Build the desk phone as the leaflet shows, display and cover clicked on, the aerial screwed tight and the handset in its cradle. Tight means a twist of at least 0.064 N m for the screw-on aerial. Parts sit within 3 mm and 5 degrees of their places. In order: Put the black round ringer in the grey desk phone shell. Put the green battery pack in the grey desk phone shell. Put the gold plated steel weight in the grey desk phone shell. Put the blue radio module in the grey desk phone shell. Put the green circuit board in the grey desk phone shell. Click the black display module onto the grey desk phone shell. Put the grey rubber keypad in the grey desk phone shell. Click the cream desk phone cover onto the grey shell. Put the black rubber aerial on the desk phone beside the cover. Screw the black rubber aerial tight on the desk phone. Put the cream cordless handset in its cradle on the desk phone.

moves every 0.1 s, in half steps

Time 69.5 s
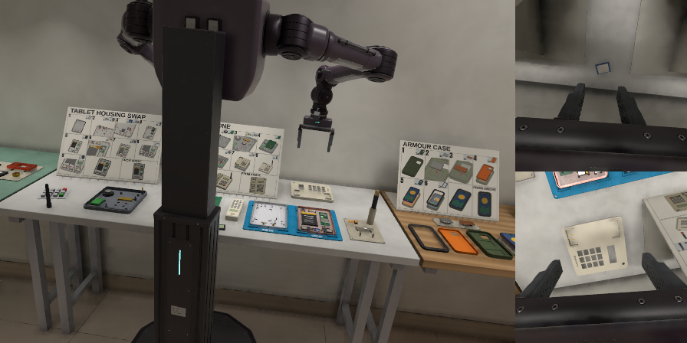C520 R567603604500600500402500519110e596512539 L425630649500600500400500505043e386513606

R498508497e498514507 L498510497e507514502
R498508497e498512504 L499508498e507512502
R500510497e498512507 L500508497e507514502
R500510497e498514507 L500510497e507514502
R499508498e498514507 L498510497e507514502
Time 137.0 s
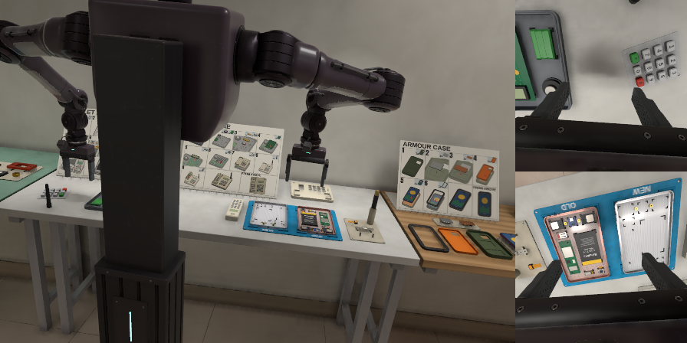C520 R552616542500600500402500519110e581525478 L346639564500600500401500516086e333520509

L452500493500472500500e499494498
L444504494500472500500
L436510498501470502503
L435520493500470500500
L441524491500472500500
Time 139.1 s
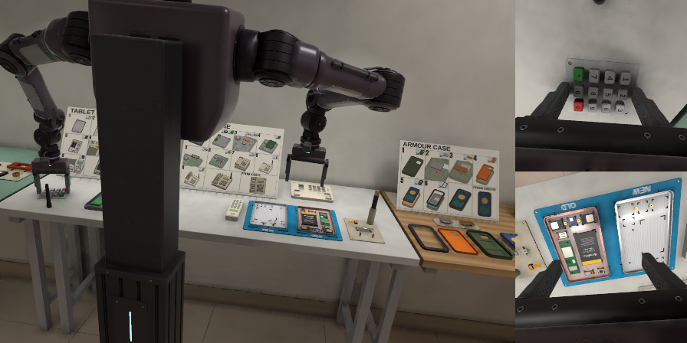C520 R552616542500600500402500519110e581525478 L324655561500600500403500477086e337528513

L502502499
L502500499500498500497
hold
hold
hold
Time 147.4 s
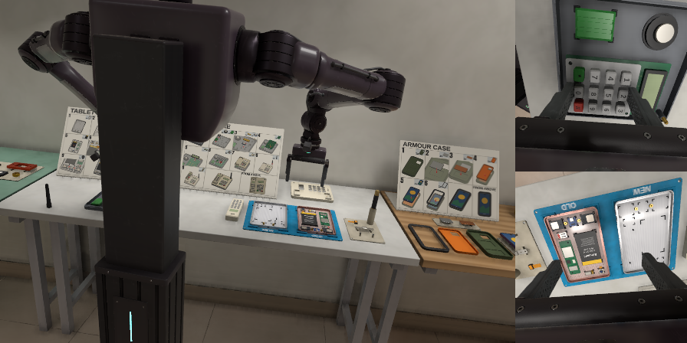C520 R552616542500600500402500519110e581525478 L390650550500600500508500600072e345526525

hold
L500500500
L500502500
hold
L499498498
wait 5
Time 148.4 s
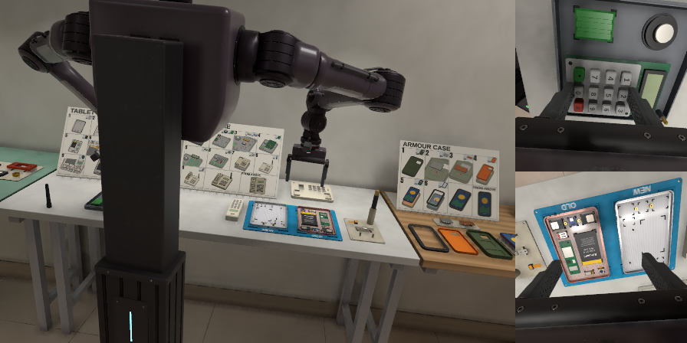C520 R552616542500600500402500519110e581525478 L390650551500600500508500600072e345526525

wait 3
L499500498
hold
hold
L502502499
hold
L500502497
hold
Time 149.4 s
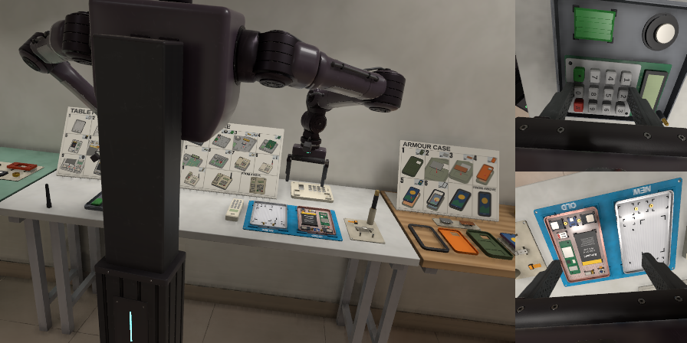C520 R552616542500600500402500519110e581525478 L390651550500600500508500600072e346526525

hold
L499500498
L499502498
L500502497
hold
L499502498
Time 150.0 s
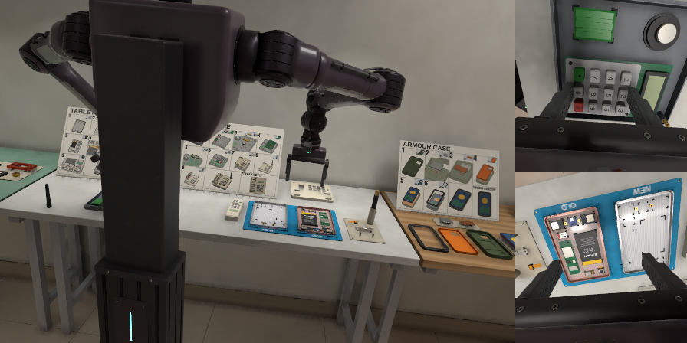C520 R552616542500600500402500519110e581525478 L390651550500600500508500600072e346526525

hold
L499498498
hold
hold
hold
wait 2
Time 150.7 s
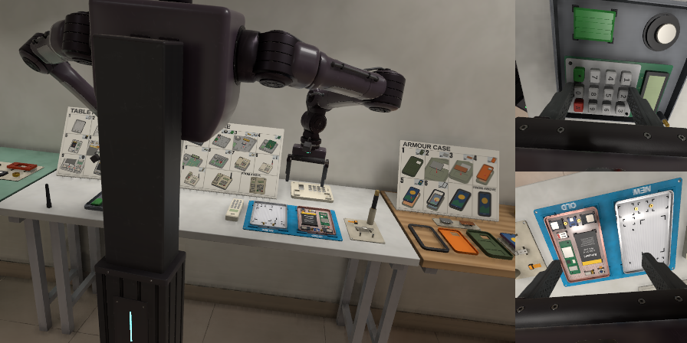C520 R552616542500600500402500519110e581525478 L390651550500600500508500600072e346526525

L500500497500500500514
L500500497500500500510
hold
hold
hold
hold
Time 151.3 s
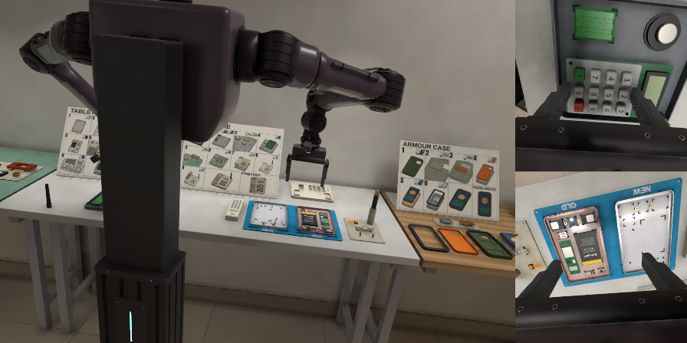C520 R552616542500600500402500519110e581525478 L390651550500600500508500600082e346526525

hold
hold
L500488500
L500474500
L500458500500500497500
L500448497501500494503
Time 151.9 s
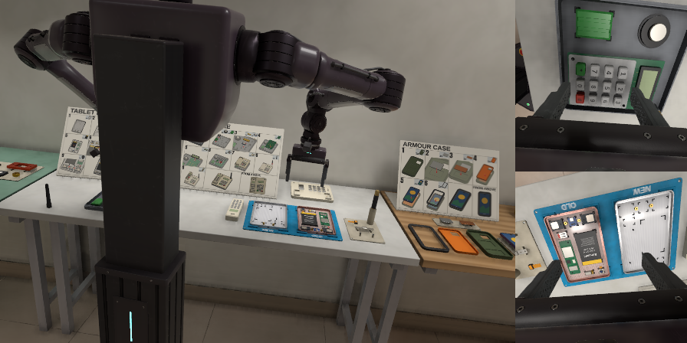C520 R552616542500600500402500519110e581525478 L391645551501600500508500600082e344524523

L506442491499500486500
L512440483498500477506
L515438474498500474500
L515440466498500474500
L515448466498500477500
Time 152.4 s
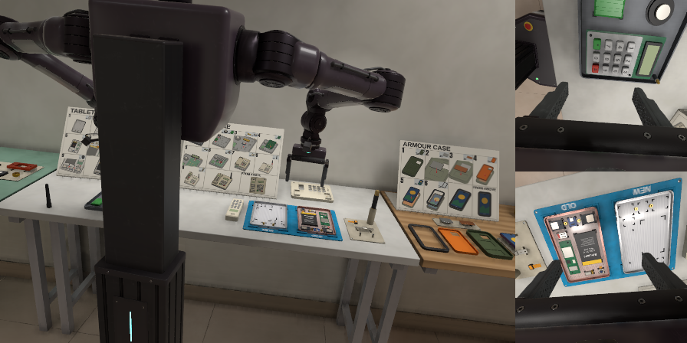C520 R552616542500600500402500519110e581525478 L394628545522598498508500600088e333517508

L513462470499500481500
L510474480500500487500
L505482486500500493500
L503490490499500496500
hold
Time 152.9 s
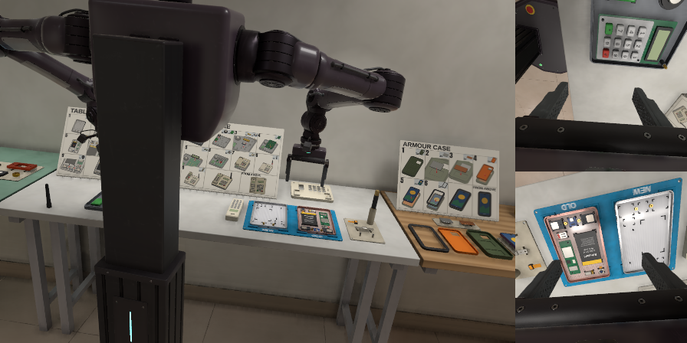C520 R552616542500600500402500519110e581525478 L396623541531595498508500600088e329515499

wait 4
L499500498
hold
hold
hold
B502499500
B509496500
B519492500
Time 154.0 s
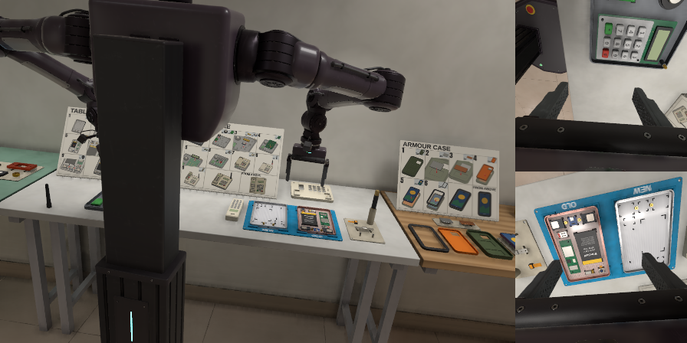C520 R553616543500600500402500519110e582525479 L396623541531595498508499600088e330515501

B529487500
B536484501
B542481501
B546479500
B547479500
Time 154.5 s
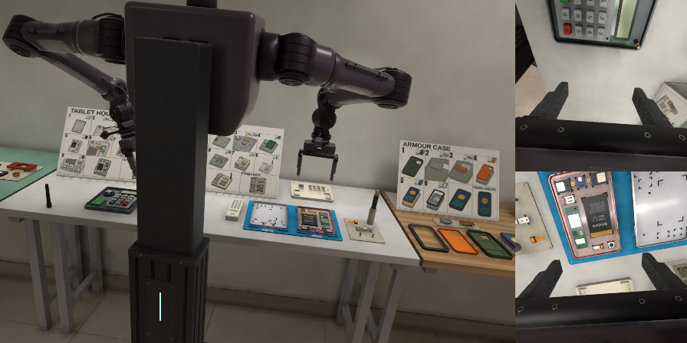C520 R566616562500600500402500519110e595525498 L409623561531595498508500600088e343515519

B546480501
L498498494 B543481501
B538483500
B531486500
B522490500
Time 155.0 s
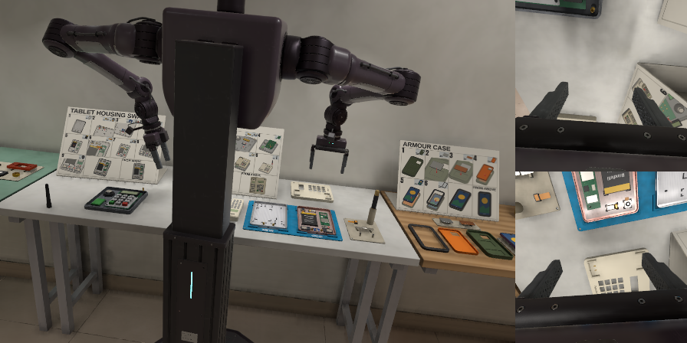C520 R580616582500600500402500518110e609525518 L423623581530595498508500600088e356515538

B513495500
hold
hold
hold
hold
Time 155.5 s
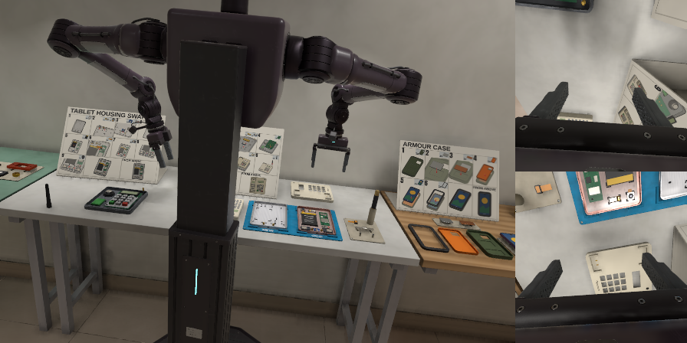C520 R581616584500600500402500518110e610525520 L424623582531595498508500600088e358515541

hold
hold
hold
hold
hold
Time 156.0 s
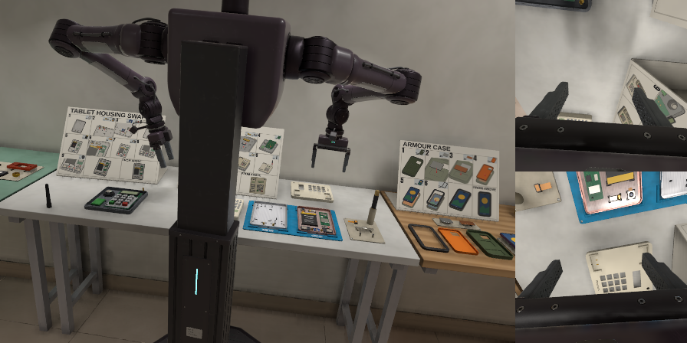C520 R581616585500600500402500518110e610525521 L425623583531595498508500600088e358515541

hold
R502500499500496500500
R503500500500490500500
R506500501500482500500
R506500501500476500496
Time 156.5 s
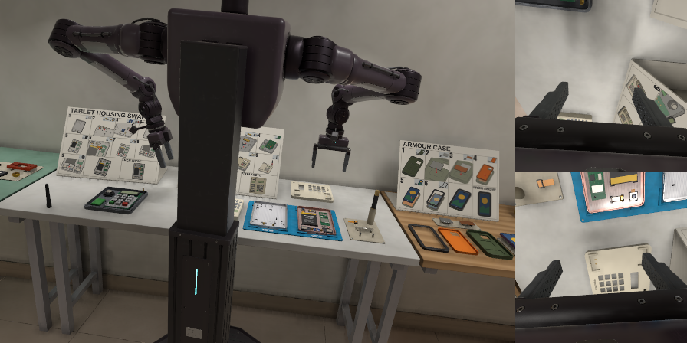C520 R582616585500600500401500511110e610525521 L424623583531595498508500600088e358515541

R506500501500472500500
R507500502500470500494
R508502504500470500500
R506504505500470500500
R506506508500470500500
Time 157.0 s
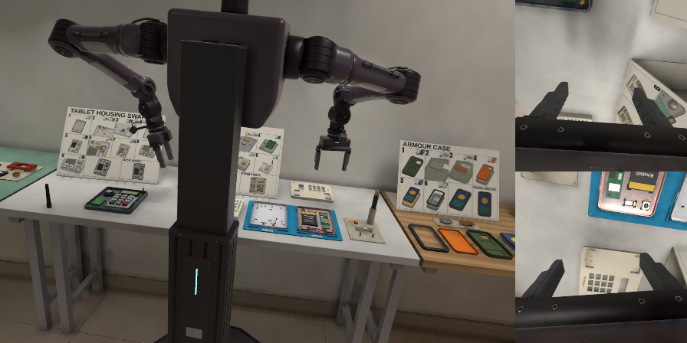C520 R584617586500600499401500483104e610525522 L424623583531595498508500600088e358515541

R506506508500468500496
R508506507502468499500
R508506507503470500500
R508508507501470502500
R508510507500470500496
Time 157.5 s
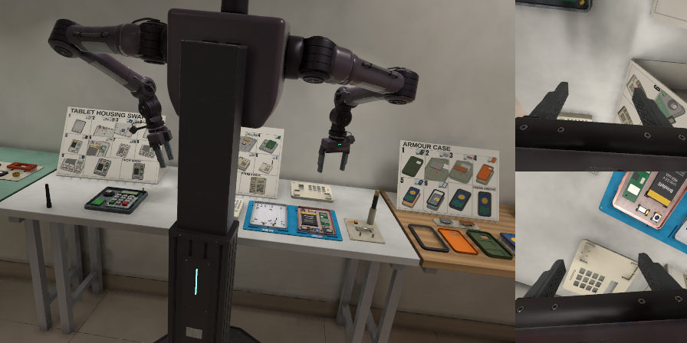C520 R585619589500600500411500454100e609525523 L424623583531595498508500600088e358515541

R507510510500470500500
R506512511500470500500
R506514511502470499500
R506514511502470499496
R504514512500468500500e491498519
